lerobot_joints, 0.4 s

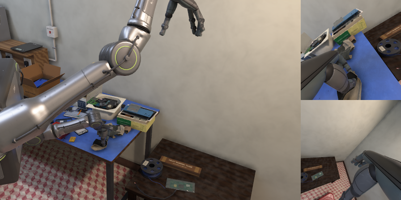R joints 112 5 46 11 -116 27, 739 33 818, 0 0 -100, 100 0 0, 114, tips 18 -13 147, 25 124 148, 5 125 149, -15 125 145, -33 123 122. L joints 3 17 103 -10 -88 57, 517 440 18, -6 -8 -100, -56 -83 10, 4, tips 18 -39 147, 19 -70 148, 8 -52 79, -12 -49 71, -26 -48 65. Torso joints 843. Camera 302 -856 1054, 31 82 -48, 94 -32 7
{"right_j1.pos": 111.5, "right_j2.pos": 5.4, "right_j3.pos": 45.7, "right_j4.pos": 11.1, "right_j5.pos": -116.1, "right_j6.pos": 26.9, "right_grip.pos": 100, "right_thumb_x.pos": 17.7, "right_thumb_y.pos": -12.6, "right_thumb_z.pos": 147.0, "right_index_x.pos": 25.1, "right_index_y.pos": 124.1, "right_index_z.pos": 148.4, "right_middle_x.pos": 4.7, "right_middle_y.pos": 124.6, "right_middle_z.pos": 149.1, "right_ring_x.pos": -14.9, "right_ring_y.pos": 125.1, "right_ring_z.pos": 144.7, "right_little_x.pos": -33.4, "right_little_y.pos": 122.9, "right_little_z.pos": 122.4, "left_j1.pos": 2.9, "left_j2.pos": 16.6, "left_j3.pos": 102.7, "left_j4.pos": -10.1, "left_j5.pos": -88.3, "left_j6.pos": 57.3, "left_grip.pos": 4, "left_thumb_x.pos": 18.0, "left_thumb_y.pos": -38.9, "left_thumb_z.pos": 147.2, "left_index_x.pos": 18.9, "left_index_y.pos": -69.9, "left_index_z.pos": 147.6, "left_middle_x.pos": 8.1, "left_middle_y.pos": -52.4, "left_middle_z.pos": 79.2, "left_ring_x.pos": -11.6, "left_ring_y.pos": -49.2, "left_ring_z.pos": 70.9, "left_little_x.pos": -25.7, "left_little_y.pos": -47.9, "left_little_z.pos": 64.5, "t1.pos": 842.8}

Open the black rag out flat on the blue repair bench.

{"right_j1.pos": 111.6, "right_j2.pos": 5.4, "right_j3.pos": 45.4, "right_j4.pos": 11.1, "right_j5.pos": -115.9, "right_j6.pos": 26.9, "right_grip.pos": 100, "right_thumb_x.pos": 17.7, "right_thumb_y.pos": -12.6, "right_thumb_z.pos": 147.0, "right_index_x.pos": 25.1, "right_index_y.pos": 124.1, "right_index_z.pos": 148.4, "right_middle_x.pos": 4.7, "right_middle_y.pos": 124.6, "right_middle_z.pos": 149.1, "right_ring_x.pos": -14.9, "right_ring_y.pos": 125.1, "right_ring_z.pos": 144.7, "right_little_x.pos": -33.4, "right_little_y.pos": 122.9, "right_little_z.pos": 122.4, "left_j1.pos": 2.8, "left_j2.pos": 16.4, "left_j3.pos": 102.4, "left_j4.pos": -11.0, "left_j5.pos": -88.2, "left_j6.pos": 58.7, "left_grip.pos": 16, "left_thumb_x.pos": 18.0, "left_thumb_y.pos": -29.6, "left_thumb_z.pos": 148.4, "left_index_x.pos": 17.7, "left_index_y.pos": -82.9, "left_index_z.pos": 149.0, "left_middle_x.pos": 7.1, "left_middle_y.pos": -50.1, "left_middle_z.pos": 85.7, "left_ring_x.pos": -11.6, "left_ring_y.pos": -48.3, "left_ring_z.pos": 78.7, "left_little_x.pos": -25.7, "left_little_y.pos": -47.9, "left_little_z.pos": 66.5, "t1.pos": 842.6}
